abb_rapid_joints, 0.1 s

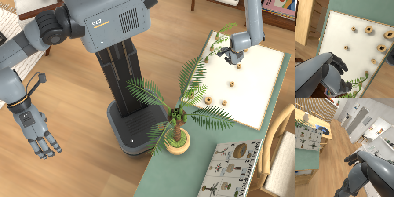R joints -7 73 41 120 -101 92 -163, 424 -361 556, 0 0 -100, 100 0 0, 96, tips 17 -13 122, 29 106 123, 6 107 125, -18 107 121. L joints 63 103 -115 104 -96 52 -150, 234 465 195, -76 1 -65, -61 -33 72, 33, tips 17 -22 123, 26 -71 124, 6 -72 125, -15 -72 121. Torso joints 936. Base. Camera 867 -143 1417, -43 12 -89, 42 90 -8
T_ROB_R: MoveAbsJ [-7.3,73.0,41.5,120.0,-101.0,92.5,-163.4], vmax, fine, tool0;
T_ROB_R: g_MoveTo 96.0;
T_ROB_R: Set_thumb [16.9,-12.6,122.0];
T_ROB_R: Set_index [29.1,106.0,123.5];
T_ROB_R: Set_middle [5.6,106.9,124.6];
T_ROB_R: Set_ring [-18.0,106.8,121.1];
T_ROB_L: MoveAbsJ [63.5,102.5,-115.1,104.3,-96.0,52.3,-149.5], vmax, fine, tool0;
T_ROB_L: g_MoveTo 32.9;
T_ROB_L: Set_thumb [17.1,-22.3,123.4];
T_ROB_L: Set_index [25.8,-71.5,124.5];
T_ROB_L: Set_middle [5.6,-71.9,124.9];
T_ROB_L: Set_ring [-14.8,-71.8,120.6];
Set_torso [936.3];
Set_base [0.0,0.0,0.0];

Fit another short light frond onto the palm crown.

T_ROB_R: MoveAbsJ [-7.3,73.0,41.6,120.1,-101.0,92.5,-163.4], vmax, fine, tool0;
T_ROB_R: Set_thumb [16.8,-12.6,122.0];
T_ROB_L: MoveAbsJ [63.4,102.6,-115.2,104.4,-96.1,52.2,-149.3], vmax, fine, tool0;
T_ROB_L: g_MoveTo 32.2;
T_ROB_L: Set_thumb [17.2,-23.7,123.4];
T_ROB_L: Set_index [25.5,-70.5,124.5];
T_ROB_L: Set_middle [5.6,-69.9,124.4];
T_ROB_L: Set_ring [-14.6,-70.8,120.5];
